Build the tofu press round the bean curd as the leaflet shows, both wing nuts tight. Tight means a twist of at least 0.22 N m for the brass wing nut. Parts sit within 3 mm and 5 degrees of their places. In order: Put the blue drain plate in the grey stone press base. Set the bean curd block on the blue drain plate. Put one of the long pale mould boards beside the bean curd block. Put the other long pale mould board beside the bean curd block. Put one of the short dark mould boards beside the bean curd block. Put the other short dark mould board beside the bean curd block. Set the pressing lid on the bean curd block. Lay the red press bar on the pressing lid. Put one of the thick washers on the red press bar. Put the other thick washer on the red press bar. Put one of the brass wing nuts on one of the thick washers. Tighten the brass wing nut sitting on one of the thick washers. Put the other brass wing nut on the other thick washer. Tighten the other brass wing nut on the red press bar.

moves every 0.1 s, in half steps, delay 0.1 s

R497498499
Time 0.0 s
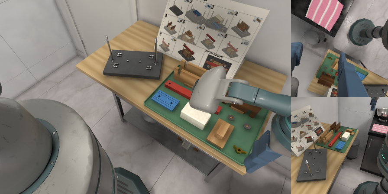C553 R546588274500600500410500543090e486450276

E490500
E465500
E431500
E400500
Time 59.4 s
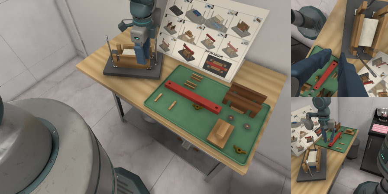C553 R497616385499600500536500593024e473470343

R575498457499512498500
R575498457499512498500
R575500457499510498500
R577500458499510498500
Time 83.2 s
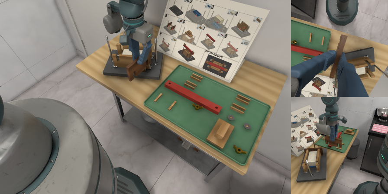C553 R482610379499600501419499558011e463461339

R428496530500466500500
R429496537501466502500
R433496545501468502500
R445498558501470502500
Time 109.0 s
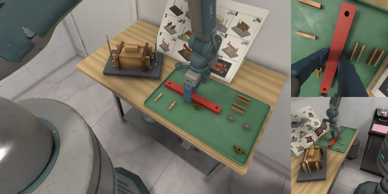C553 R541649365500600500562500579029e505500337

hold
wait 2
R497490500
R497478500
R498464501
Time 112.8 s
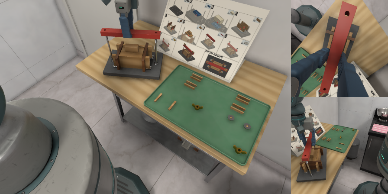C553 R477607418500600499516501599029e456474355

hold
hold
hold
hold
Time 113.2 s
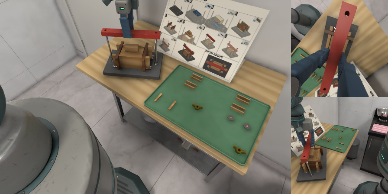C553 R477607419500600500516500599029e456474355

hold
R502496498
R503496495
hold
R500498498
hold
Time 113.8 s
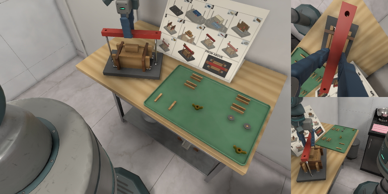C553 R478607418500600500516500599029e456474355

hold
hold
R497498496498500500500
R495498495
R495498495
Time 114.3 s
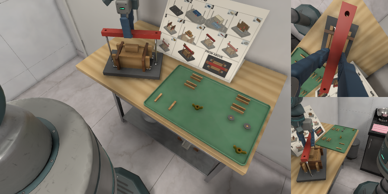C553 R477607418500600499516501599029e456475355

R497498494498500500500
R497498496
hold
hold
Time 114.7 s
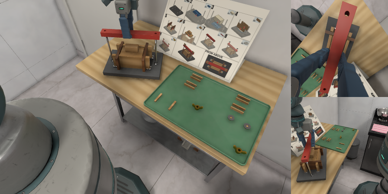C553 R477608418500600498516502599029e456475355

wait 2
R502498498
hold
R502500498
R500502498
R500502498
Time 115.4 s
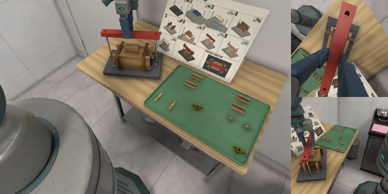C553 R477608418500600498516502599029e456475356

R500504498
R500504498
R500506498
R500506498
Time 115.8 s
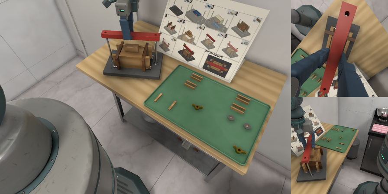C553 R477610418500600498516502599029e456476356

R500506498
R500506498
R500508498
R500508498
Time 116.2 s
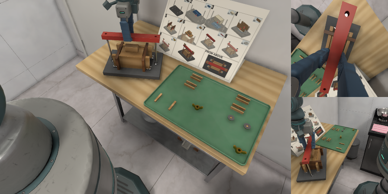C553 R477612418500600498516502599029e457478357

R499506496
R499506496
R500506498
R500506498
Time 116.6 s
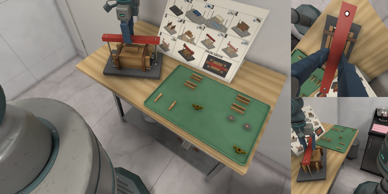C553 R477614418500600498516502599029e457479358

R500506498
R500508498
R500508498
R500508498
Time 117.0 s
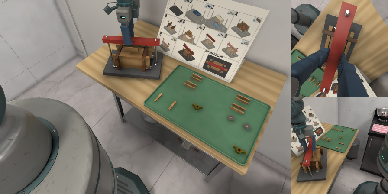C553 R477616418500600498516502599029e457480359

R502506498
R502506498
R500506498
R500506498
